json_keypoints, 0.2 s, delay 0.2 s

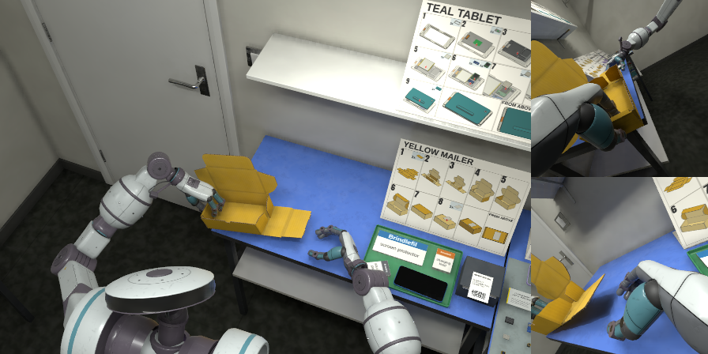R 679 -227 836, 5 91 -41, 100 -5 0, 59, tips 22 16 153, 29 96 155, 6 96 155. L 691 173 827, -1 -24 -97, -10 97 -24, 4, tips 21 -47 152, 29 -71 154, 6 -73 153. Base. Camera -277 -493 2487, 56 25 -79, 34 -94 -6
{"right": {"points": [672.9, -336.1, 884.7, 638.9, -224.7, 835.6, 718.2, -228.7, 835.6], "thumb": [21.6, 16.2, 153.4], "index": [29.4, 96.0, 154.8], "middle": [6.1, 96.0, 154.6]}, "left": {"points": [692.5, 201.5, 943.8, 690.2, 184.2, 824.5, 692.7, 160.8, 830.3], "thumb": [21.1, -47.3, 151.8], "index": [29.0, -70.6, 153.6], "middle": [5.9, -73.5, 152.5]}, "base": [0.0, 0.0, 0.000]}

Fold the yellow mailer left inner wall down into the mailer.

{"right": {"points": [673.7, -324.4, 885.0, 642.5, -213.0, 835.9, 716.6, -216.2, 837.7], "thumb": [21.6, 21.0, 152.9], "index": [30.4, 95.1, 154.6], "middle": [6.1, 94.7, 154.5]}, "left": {"points": [693.0, 200.3, 941.4, 690.8, 181.1, 822.6, 692.9, 161.7, 827.3], "thumb": [22.2, -65.0, 145.5], "index": [28.9, -57.2, 148.6], "middle": [6.5, -68.4, 150.7]}}
